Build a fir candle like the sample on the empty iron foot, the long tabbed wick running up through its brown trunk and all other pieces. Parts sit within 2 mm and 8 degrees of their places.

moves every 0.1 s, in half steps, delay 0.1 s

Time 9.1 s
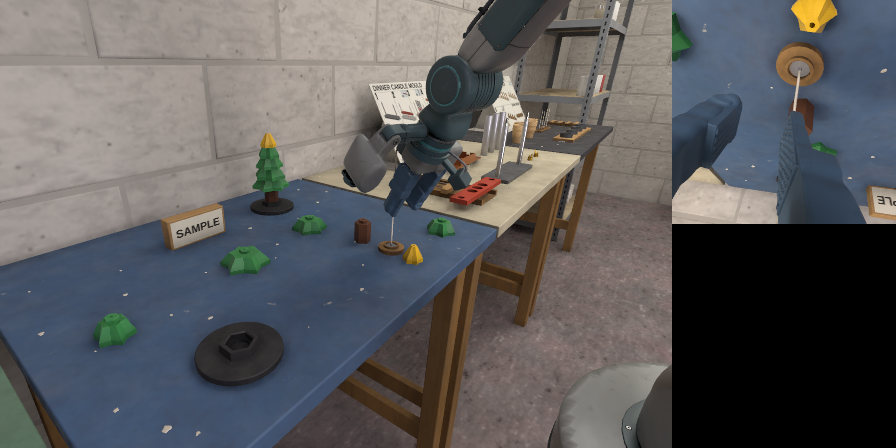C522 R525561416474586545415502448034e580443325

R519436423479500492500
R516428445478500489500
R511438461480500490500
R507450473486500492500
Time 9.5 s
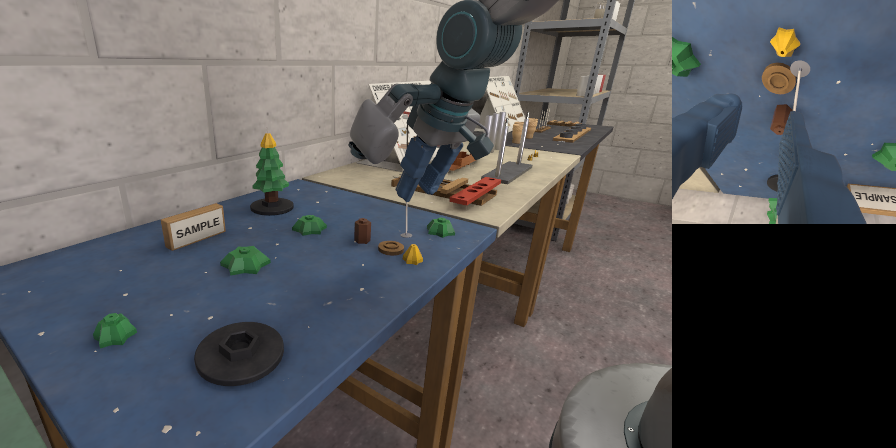C522 R529547402481593533415501448034e587441313

R507464480491500496500
R505478486494500498500
R505486494
hold
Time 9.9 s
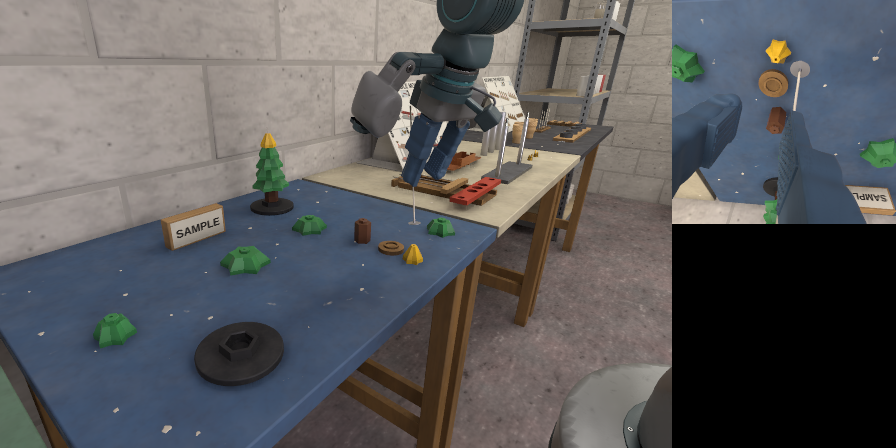C522 R530543400482594530415500448034e589441310

hold
hold
R504490495500500500526
R506482495
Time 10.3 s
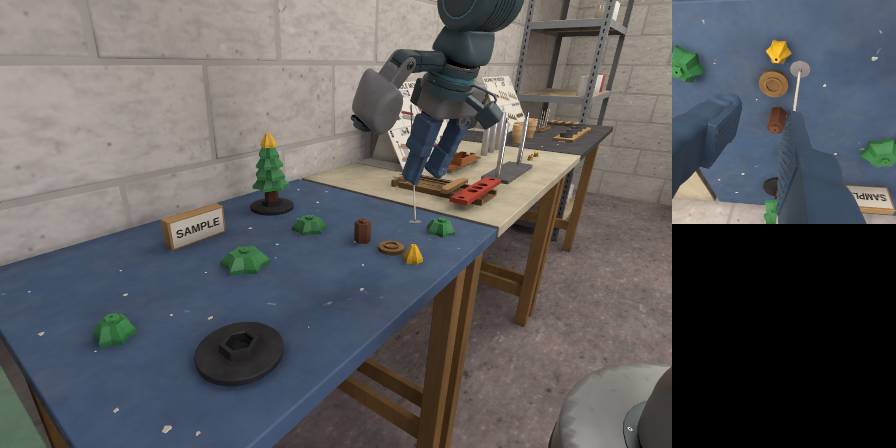C522 R530543400482594529415500448034e589441309

R504494498
R499510502
R498512503
hold
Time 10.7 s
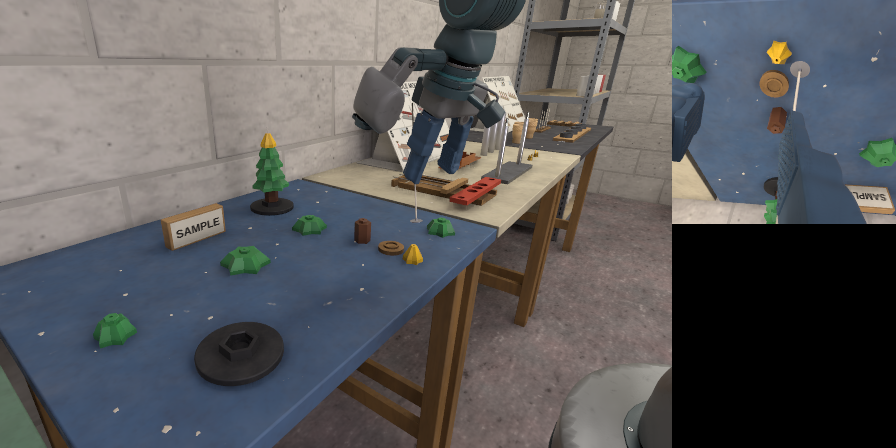C522 R530543400482594529415500448060e589441310

hold
hold
hold
hold
R502490494
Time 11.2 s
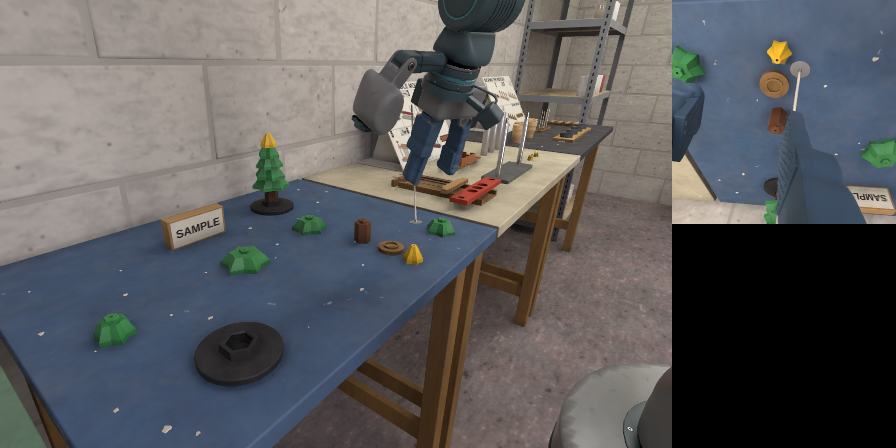C522 R530543400482594529415500448060e589441310

R503484492
R502492497
R499508504
R499512504
